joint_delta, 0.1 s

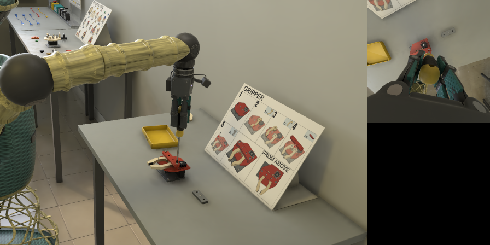R joints 139 41 56 96 -55 -88 -122, 725 -228 232, 1 1 -100, -25 -97 -1, 31. Torso joints 404. Base. Camera 626 -1440 769, 8 91 -41, 100 -6 7

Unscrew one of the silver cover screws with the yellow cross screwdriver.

R501496498497501495502470 B500500500
